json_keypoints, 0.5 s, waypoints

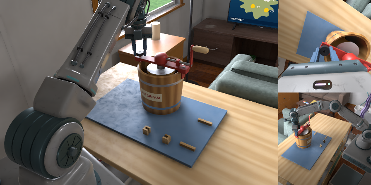R 641 340 243, 0 0 -100, 65 -76 1, 32. Base. Camera -44 -383 705, 56 61 -56, 71 -70 -5
{"arm": {"points": [640.4, 340.4, 362.9, 624.1, 359.9, 242.8, 657.8, 320.2, 243.0]}, "base": [0.0, 0.0, 0.000]}

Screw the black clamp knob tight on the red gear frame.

{"arm": {"points": [641.0, 339.6, 362.6, 645.8, 349.0, 242.7, 637.7, 330.5, 242.6]}, "base": [0.1, 0.0, 0.000]}
